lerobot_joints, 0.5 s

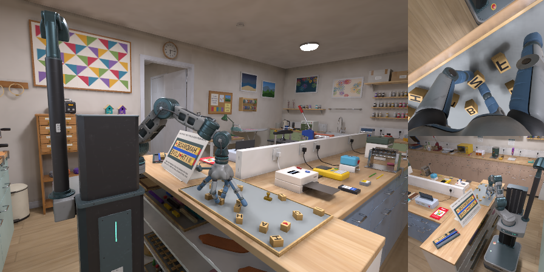R joints 125 19 35 87 0 58 -68, -396 -394 36, 0 0 -100, 24 -97 0, 20, tips 0 -19 158, 120 0 142, 0 20 158, -120 0 142. Torso joints 576. Base. Camera -1026 184 417, 79 -60 -13, -60 -80 3
{"j1.pos": 125.2, "j2.pos": 19.0, "j3.pos": 35.5, "j4.pos": 86.8, "j5.pos": 0.3, "j6.pos": 57.7, "j7.pos": -68.3, "grip.pos": 13, "thumb_x.pos": 0.0, "thumb_y.pos": -19.3, "thumb_z.pos": 157.9, "index_x.pos": 120.0, "index_y.pos": 0.0, "index_z.pos": 141.7, "middle_x.pos": 0.0, "middle_y.pos": 19.9, "middle_z.pos": 157.9, "ring_x.pos": -120.0, "ring_y.pos": 0.0, "ring_z.pos": 141.7, "t1.pos": 575.6, "forward.pos": 0.0, "left.pos": 0.0, "turn_left.pos": 0.0}

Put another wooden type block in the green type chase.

{"j1.pos": 125.2, "j2.pos": 19.0, "j3.pos": 33.1, "j4.pos": 85.6, "j5.pos": 0.4, "j6.pos": 61.3, "j7.pos": -68.3, "grip.pos": 4, "thumb_x.pos": 0.0, "thumb_y.pos": -16.2, "thumb_z.pos": 156.7, "index_x.pos": 114.2, "index_y.pos": 0.0, "index_z.pos": 146.0, "middle_x.pos": 0.0, "middle_y.pos": 15.3, "middle_z.pos": 155.8, "ring_x.pos": -114.2, "ring_y.pos": 0.0, "ring_z.pos": 146.0, "t1.pos": 575.7, "forward.pos": 0.1, "left.pos": 0.0, "turn_left.pos": 0.0}
